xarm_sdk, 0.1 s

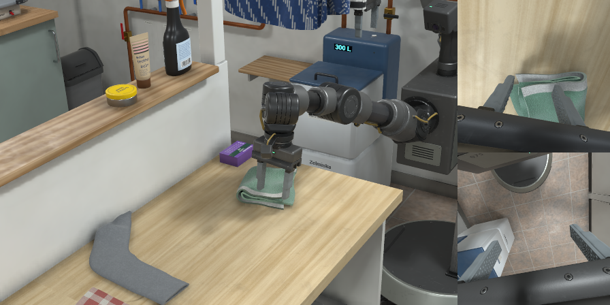R 313 51 207, 0 0 -100, 0 100 0, 110. L 169 882 49, 7 9 -99, 100 -2 7, 61. Camera -604 2133 879, 52 -73 -44, -82 -57 -4
right.set_servo_cartesian([312.6, 50.8, 207.0, -180.0, 0.0, -180.0])
right.set_gripper_position(850)
left.set_servo_cartesian([169.0, 881.9, 48.8, 176.2, -5.4, 89.1])
left.set_gripper_position(469)

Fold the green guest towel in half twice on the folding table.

right.set_servo_cartesian([312.6, 50.9, 206.8, -180.0, 0.0, -180.0])
left.set_servo_cartesian([158.4, 875.1, 55.6, 178.7, -5.1, 94.2])
